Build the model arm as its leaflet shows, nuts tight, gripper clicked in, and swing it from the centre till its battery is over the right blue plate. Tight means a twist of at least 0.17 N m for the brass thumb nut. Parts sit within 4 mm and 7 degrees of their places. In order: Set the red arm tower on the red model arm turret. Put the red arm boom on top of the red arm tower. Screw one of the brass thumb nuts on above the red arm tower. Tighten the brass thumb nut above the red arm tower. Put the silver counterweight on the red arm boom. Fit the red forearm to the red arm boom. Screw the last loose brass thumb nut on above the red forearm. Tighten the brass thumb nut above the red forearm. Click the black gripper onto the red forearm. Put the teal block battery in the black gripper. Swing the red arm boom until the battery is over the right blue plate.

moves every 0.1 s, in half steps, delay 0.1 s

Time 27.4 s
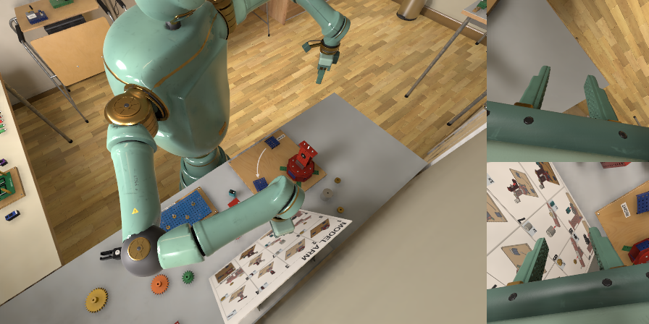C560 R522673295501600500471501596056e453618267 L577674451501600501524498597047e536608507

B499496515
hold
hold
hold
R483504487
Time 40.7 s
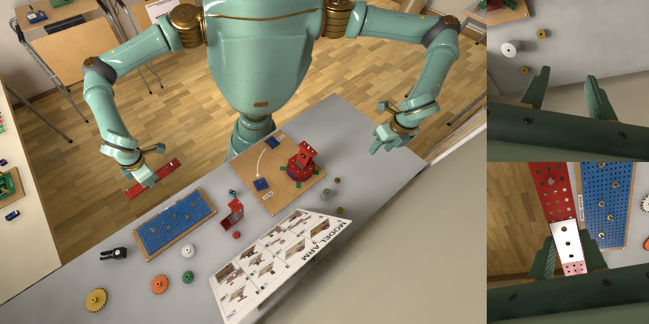C560 R422679331499600500568501427033e389621396 L616674358502600500598498521047e648608422

R623486483500460500500
R622486491501460498500
R622488498501460498500
R624490505501460498500
R624492511500458500500
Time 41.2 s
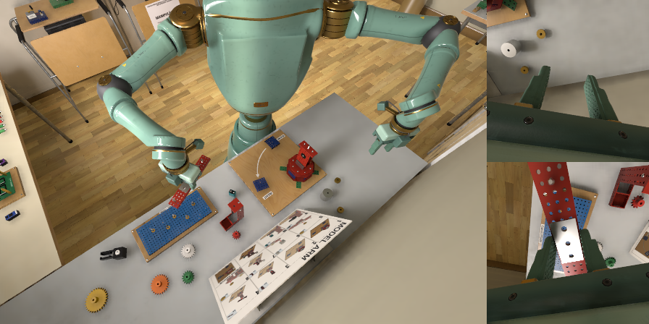C560 R456675327499600500590501457033e405623379 L616674358502600500598498521047e648608422

R621494519498460499500
R621494525499460497500
R621494531501460498500
R617496534500460500500e586508470
R617498536500460500500e590512475
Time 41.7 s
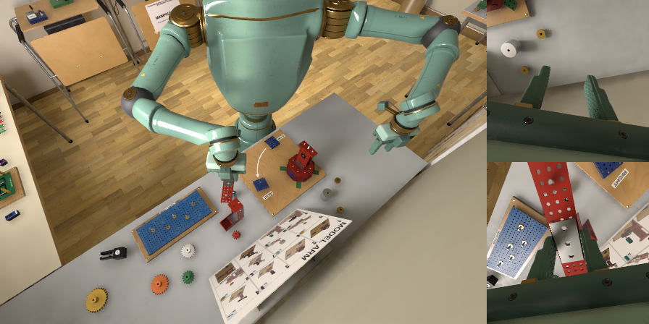C560 R490674333499600500600501495033e426623367 L616674358502600500598498521047e648608422

R615498540501460498500e592508480
R613498546501460498500e592506487
R610496549501462498500e594506494
R608498554501464498500e594506500
R602498559500464500500e592504506
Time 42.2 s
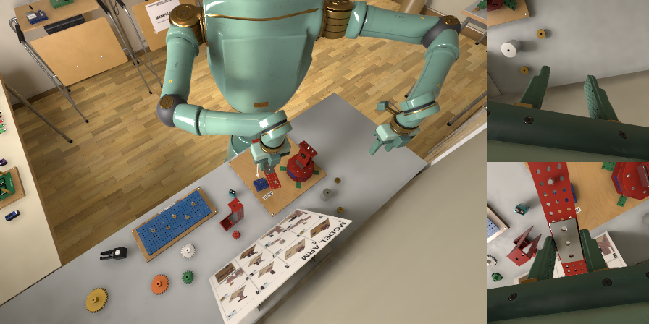C560 R524674345499600500593501536033e457626362 L616674358502600500598498521047e648608422

R590500556498468499500
R575500551499472497500
R552500538501480498500
R533500525501488498500
R515500512
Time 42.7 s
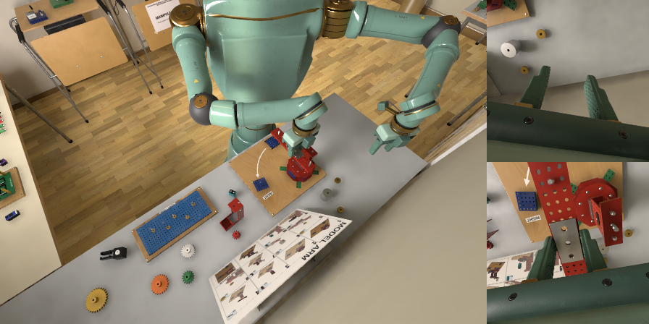C560 R544674358499600500582501557033e472626365 L616674358502600500598498521047e648608422

R503498503500498500500
hold
R499498502
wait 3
R497498501
hold
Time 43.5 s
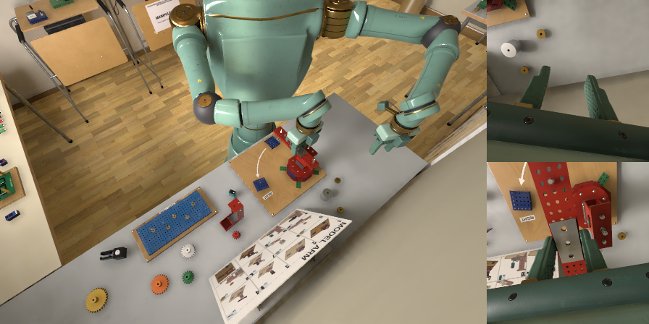C560 R546674359500600500580501559033e474626365 L616674358502600500598498521047e648608422

R499498502
hold
hold
R507498505
R514500507
R523500513
